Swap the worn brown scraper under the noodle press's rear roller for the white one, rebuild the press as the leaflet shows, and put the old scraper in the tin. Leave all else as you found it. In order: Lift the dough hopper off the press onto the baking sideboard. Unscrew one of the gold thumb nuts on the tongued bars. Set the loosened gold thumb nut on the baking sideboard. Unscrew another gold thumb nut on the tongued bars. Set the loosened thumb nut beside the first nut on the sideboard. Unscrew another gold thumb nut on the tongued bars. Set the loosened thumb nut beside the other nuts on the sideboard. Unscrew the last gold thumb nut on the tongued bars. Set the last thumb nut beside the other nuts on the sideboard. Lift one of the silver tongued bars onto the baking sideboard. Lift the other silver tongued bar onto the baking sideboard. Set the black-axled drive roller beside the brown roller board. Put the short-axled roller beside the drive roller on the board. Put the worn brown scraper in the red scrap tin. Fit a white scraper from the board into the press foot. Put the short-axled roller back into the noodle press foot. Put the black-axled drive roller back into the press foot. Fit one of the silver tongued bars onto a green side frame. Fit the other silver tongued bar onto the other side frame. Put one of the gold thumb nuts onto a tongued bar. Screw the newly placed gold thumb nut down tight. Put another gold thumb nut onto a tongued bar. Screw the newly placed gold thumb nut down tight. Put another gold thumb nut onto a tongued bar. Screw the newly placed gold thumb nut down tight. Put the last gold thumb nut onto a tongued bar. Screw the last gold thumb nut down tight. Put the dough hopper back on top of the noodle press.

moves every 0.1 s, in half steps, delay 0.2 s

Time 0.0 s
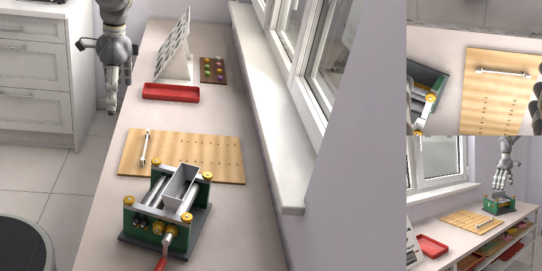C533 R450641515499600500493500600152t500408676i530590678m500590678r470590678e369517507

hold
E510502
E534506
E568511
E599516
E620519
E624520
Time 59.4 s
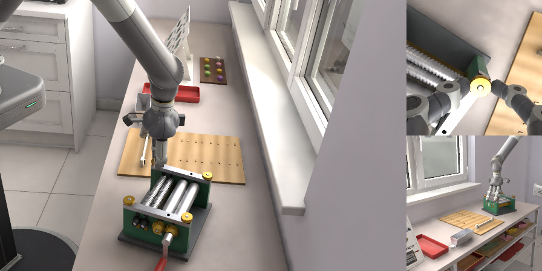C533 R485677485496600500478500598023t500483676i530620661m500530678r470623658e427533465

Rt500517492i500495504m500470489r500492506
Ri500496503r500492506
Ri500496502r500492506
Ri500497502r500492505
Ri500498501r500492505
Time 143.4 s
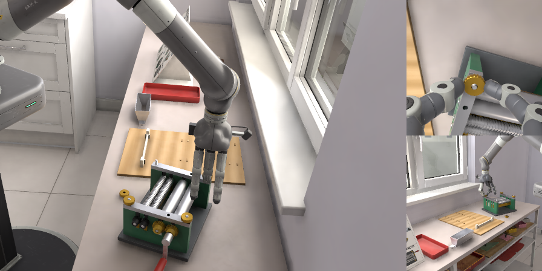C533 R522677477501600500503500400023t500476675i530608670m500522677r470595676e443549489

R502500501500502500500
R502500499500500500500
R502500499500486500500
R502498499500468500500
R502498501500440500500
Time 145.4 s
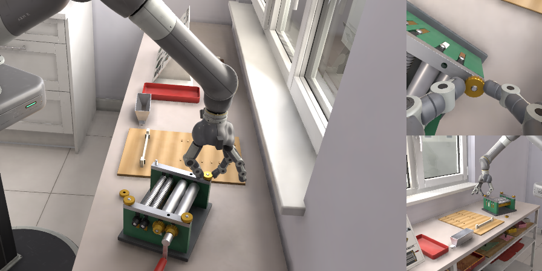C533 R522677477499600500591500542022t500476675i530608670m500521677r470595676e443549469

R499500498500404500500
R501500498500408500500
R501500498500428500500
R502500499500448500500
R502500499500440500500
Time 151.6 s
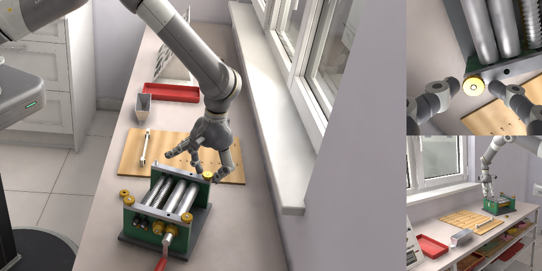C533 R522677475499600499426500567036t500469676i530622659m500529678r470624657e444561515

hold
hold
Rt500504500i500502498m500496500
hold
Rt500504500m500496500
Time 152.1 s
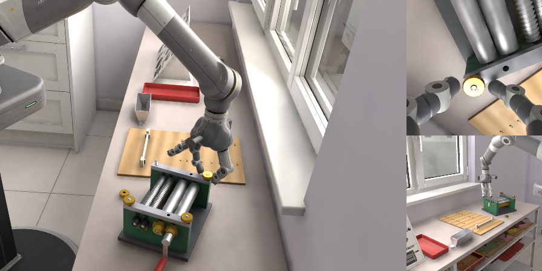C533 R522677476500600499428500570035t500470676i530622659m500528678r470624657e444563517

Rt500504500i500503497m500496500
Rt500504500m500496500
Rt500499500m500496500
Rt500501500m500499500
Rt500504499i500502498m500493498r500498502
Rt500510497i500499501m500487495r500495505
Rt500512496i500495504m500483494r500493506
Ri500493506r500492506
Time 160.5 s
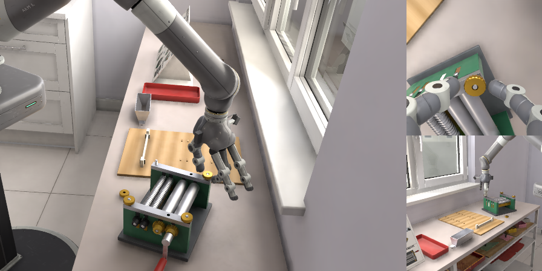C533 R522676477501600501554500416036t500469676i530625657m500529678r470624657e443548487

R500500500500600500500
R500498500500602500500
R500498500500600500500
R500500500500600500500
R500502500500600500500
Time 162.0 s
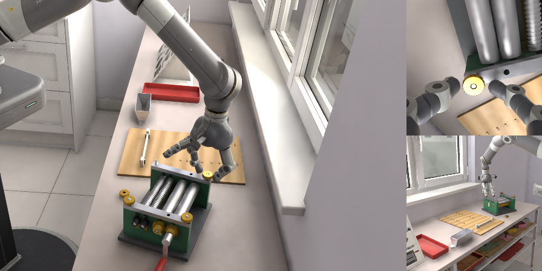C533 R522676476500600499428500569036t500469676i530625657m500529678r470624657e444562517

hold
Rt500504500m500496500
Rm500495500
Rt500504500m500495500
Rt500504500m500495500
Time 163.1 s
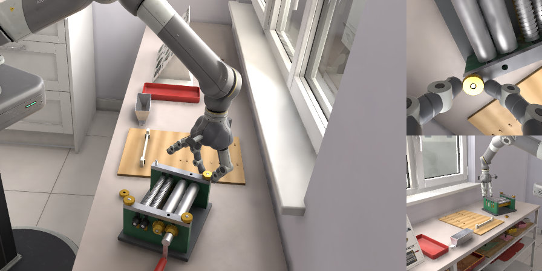C533 R522676476500600500428500569025t500474675i530621660m500522678r470621660e444562517

Ri500492506m500483494r500492506
Ri500492506r500492506
Ri500492505r500492505
R498498499500494500500i500492505r500492505
R498498499500456500500i500492505r500492505
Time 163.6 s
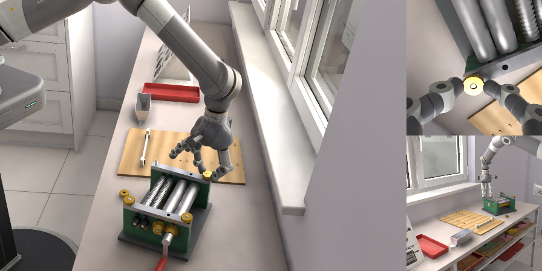C533 R522676476500600500428500569024t500474675i530611668m500522677r470610668e444562517

R499498498500418500500i500492505r500492505
R499500498500402500500i500492505m500485495r500492505
R499500498500398500500i500492504r500494503
R499498498500398500500
R499500498500400500500
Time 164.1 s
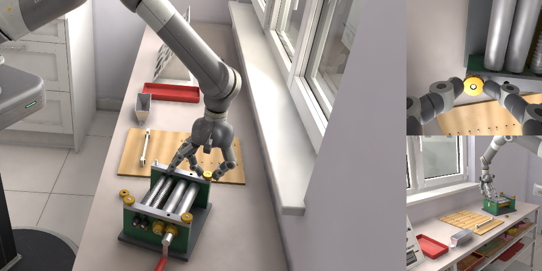C533 R522676476500600499400500494023t500475675i530598675m500521677r470598675e444556510

R499500498500400500500i500498501m500484494r500498501
R499500498500400500500
R501500498502398499500
R501500498502398499500
R502500499500400500500
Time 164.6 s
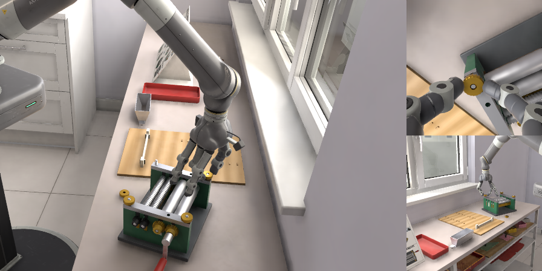C533 R523676476501600500450500414023t500475675i530595676m500521677r470596676e443551498

R500500500500400500500
R500500500500400500500
R502500499500400500500
R502500499500400500500
R500500500500404500500
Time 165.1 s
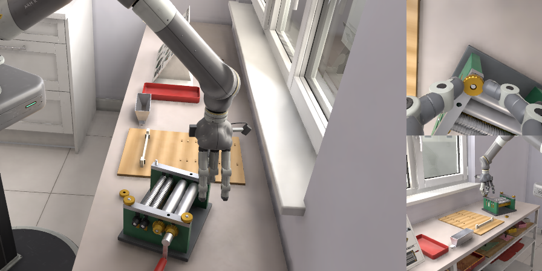C533 R523676476501600500535500406023t500475675i530595676m500521677r470596676e443549488

R500500500500426500500
R500498500500448500500
R500498500500438500500
R500500500501416502500
R501498502501404502500
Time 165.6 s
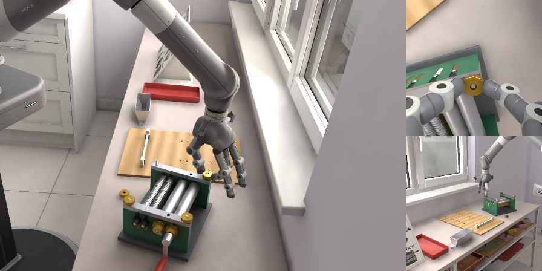C533 R522676477501600500588500453023t500475675i530595676m500521677r470596676e443548481

R501498502500402500500
R501498502500404500500
R500498500500404500500
R500500500502402499500
R500500500502404499500
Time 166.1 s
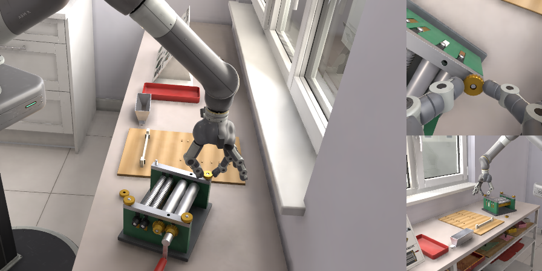C533 R522676476500600500585500552023t500475675i530595676m500521677r470596676e442548472

R498498501500404500500
R498500501500402500500
R498500501500404500500
R498498501500404500500
R498500501500402500500
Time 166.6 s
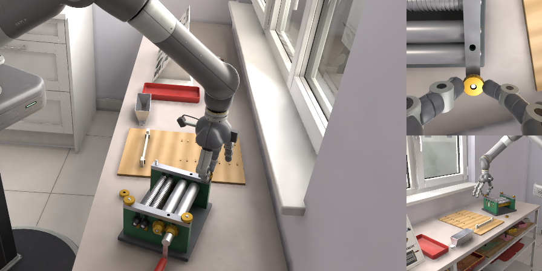C533 R522676476499600500517500598023t500475675i530595676m500521677r470596676e442550463

R498500501500404500500
R498500499500404500500
R499500498500402500500
R499500498500402500500
R499500498500410500500
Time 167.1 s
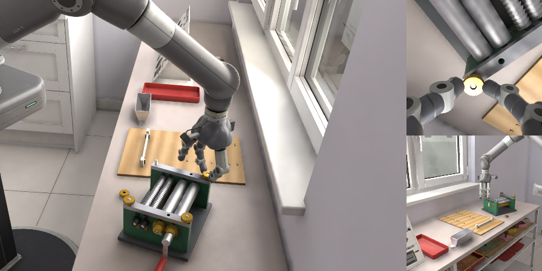C533 R522676476500600499430500571023t500475675i530595676m500521677r470596676e442553456

R500500500500446500500
hold
R500500500500498500500
hold
hold
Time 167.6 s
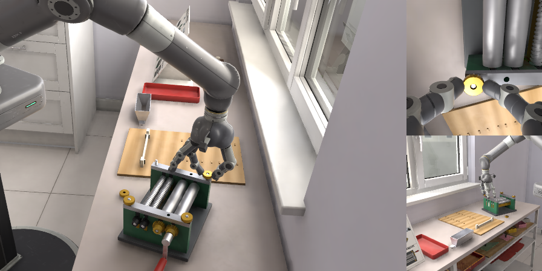C533 R522676476500600499407500536023t500475675i530595676m500521677r470596676e442554453

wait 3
R499502498
hold
hold
Rt500508497m500489496
R502502499t500503499m500496499
Rt500499500m500501500
R502502499500508500500t500497500m500502500
R500502500500544500500t500496500m500502500
R500502500500582500500t500495500m500503500
R500500500500598500500
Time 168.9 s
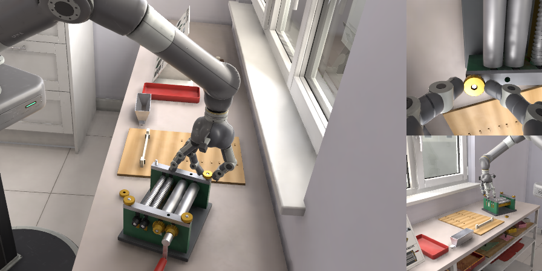C533 R522676475500600499413500549028t500473675i530595676m500524678r470596676e442554454

R500498500500600500500t500499500
R500498500500602500500i500512493m500502500r500512493
R500500500500602500500t500500501i500517491m500502500r500517490
R500500500500600500500i500517490m500502500r500517490
R500500500500600500500t500499500i500516489r500516489
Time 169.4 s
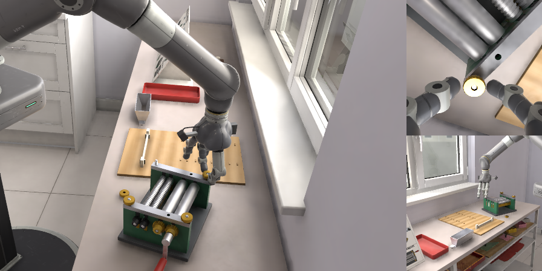C533 R522676476499600500482500598034t500470675i530600674m500527678r470601674e442551461

R500500500500600500500t500499500i500513490m500501500r500513490
R500500500500600500500i500511492r500510492
R498498501500600500500i500506495
R498498501500602500500
R500500500500602500500i500501499r500501499
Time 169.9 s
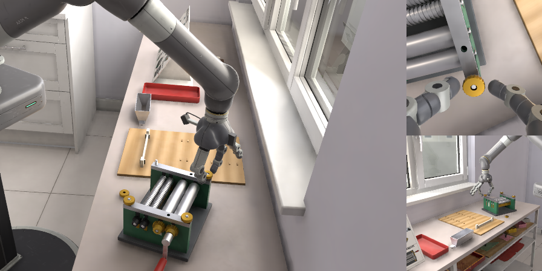C533 R522676476499600501572500570036t500469676i530623658m500529678r470623659e442549469

R500500500500600500500i500503497
R499500498500600500500
R499500498500600500500
R500500500500600500500
R501500502500600500500i500504496
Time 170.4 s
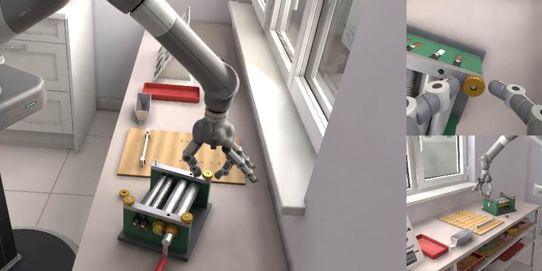C533 R522676477500600501595500469036t500469676i530622659m500529678r470625657e443548479

R499500502500600500500
R498500501500600500500
R499500498500600500500
R500500500500600500500
R500500500500600500500
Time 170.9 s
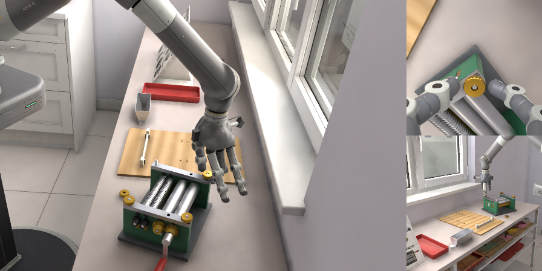C533 R523676477501600501537500407036t500469676i530622659m500529678r470625657e443549489

R500500500500600500500
R500500500500600500500
R500500500500600500500
R498500501498600501500
R500500500498600501500
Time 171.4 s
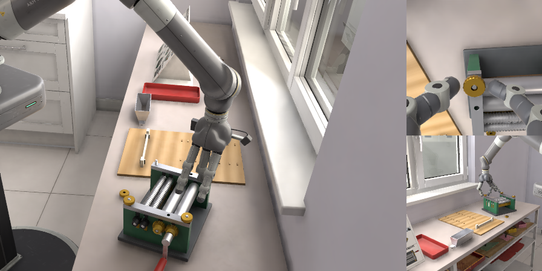C533 R523676476501600500443501418036t500469676i530622659m500529678r470625657e443552499

R500500500500600500500
R500500500500600500500
R498500501500600500500
R501500502500600500500
R500500500500600500500
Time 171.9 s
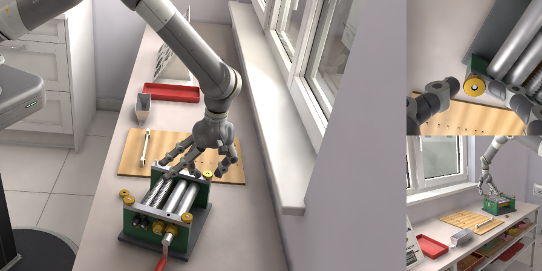C533 R523676476500600500400500502036t500469676i530622659m500529678r470625657e444557510

R500500500500594500500
R500500500500558500500
hold
R499500498
hold
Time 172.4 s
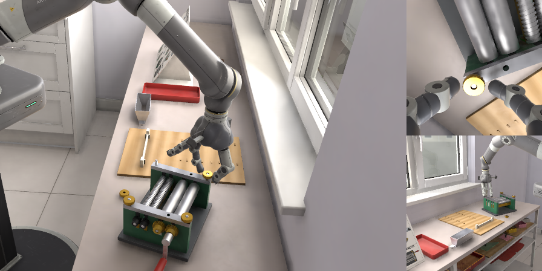C533 R522676476500600500428500570036t500469676i530622659m500529678r470625657e444562517

R498500501500500500500t500504500i500503498m500496500
hold
R500500500t500504500m500495500
Rt500504500m500495500
Rt500504500m500496500
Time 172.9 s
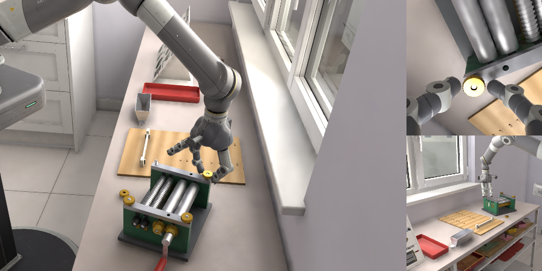C533 R522676476500600500428500570030t500472676i530624658m500526678r470625657e444562517

Rt500499500m500499500
Rt500503499i500498502m500494498r500498502
Rt500508497i500493506m500487495r500493506
Rt500511496m500482493
Ri500492506m500484494r500492506
Rt500511497i500492506m500484495r500492506
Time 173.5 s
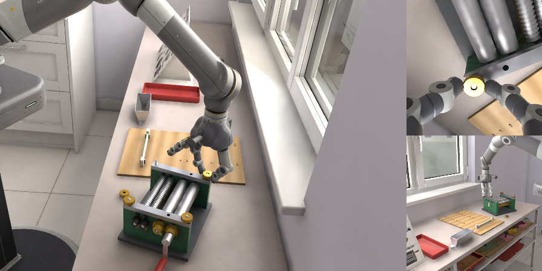C533 R522676476500600500428500569024t500475675i530620661m500522677r470620661e444562517

Ri500492506r500492506
Ri500492505r500492505
R500498500500492500500i500492505r500492505
R500500500500456500500i500492505m500483494r500492505
R499500498500418500500i500492505r500492505
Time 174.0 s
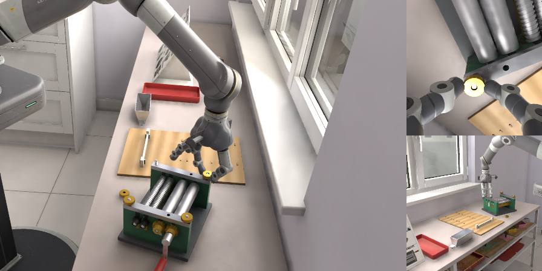C533 R522676476500600500423500564024t500475675i530607670m500522678r470607670e444562517

R499500498500400500500i500492505r500492504
R499500498500398500500
R499500498500400500500
R499500498500400500500i500499500r500496502
R499500498500398500500
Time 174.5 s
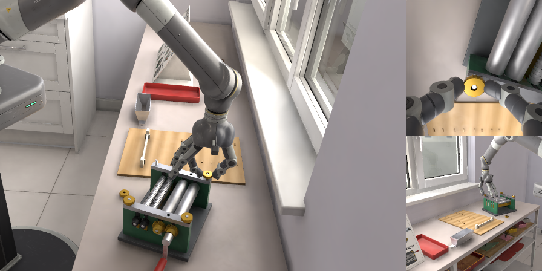C533 R523676476500600500401500484023t500475675i530598675m500522678r470598675e444556507

R499500498500398500500
R502500499500400500500i500498500m500484494
R502500499500400500500
R501500498502400499500i500497501
R502500499502400499500
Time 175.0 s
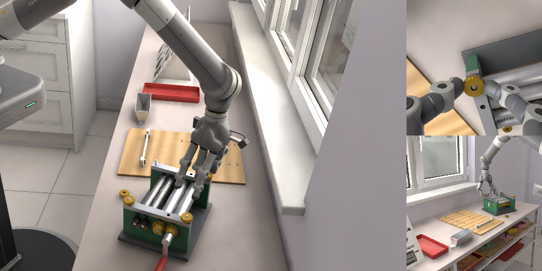C533 R523676476500600499467500405023t500475675i530596676m500522678r470595677e443551497

R502500499500398500500
R502500499500398500500
R502500499502400499500
R502500499502404499500
R500498500500428500500
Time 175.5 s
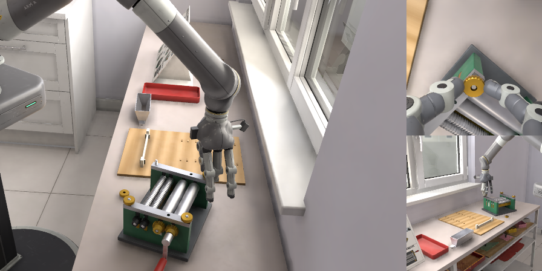C533 R523676477501600500552500415023t500475675i530594676m500522677r470594677e443549486

R500498500500448500500
R500498500500436500500
R500498500500416500500
R500498500500406500500
R502498499500404500500
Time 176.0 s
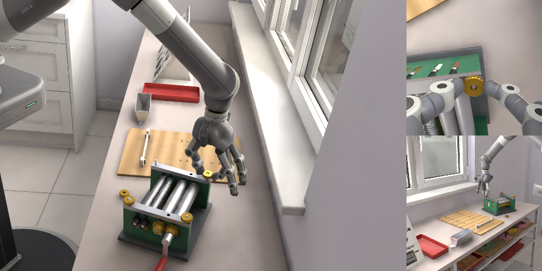C533 R522676477500600500596500471023t500475676i530594676m500522677r470594677e443548479

R500500500500404500500
R500498500500404500500
R500498500500402500500
R500500500500402500500
R500500500500404500500
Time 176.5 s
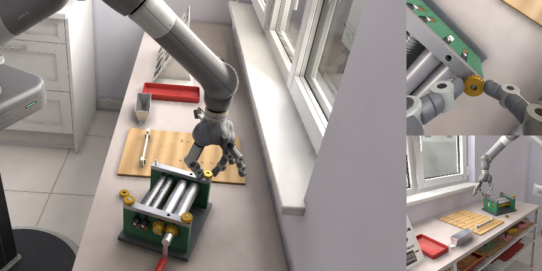C533 R522676476500600500580500560023t500475676i530594676m500521677r470594677e442548470

R500500500501404502500
R500500500500404500500
R500500500500404500500
R500498500500402500500
R500500500500402500500
